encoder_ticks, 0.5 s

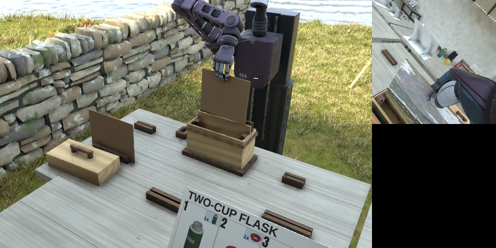R joints 138 21 -107 113 -90 69 -96, 447 29 369, 9 2 -100, 98 15 9, 0, tips 14 34 104, 18 45 106, 3 43 104, -10 41 101, -22 39 91. Torso joints 604. Base. Camera 1615 564 893, -75 -45 -49, -52 85 1
3622,2292,836,3334,1026,2828,957,0,14,34,104,18,45,106,3,43,104,-10,41,101,-22,39,91,604,0,0,2048

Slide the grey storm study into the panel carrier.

3623,2295,836,3337,1026,2828,957,0,16,73,76,14,16,89,4,37,101,-10,37,100,-21,37,90,604,-4,-16,2048
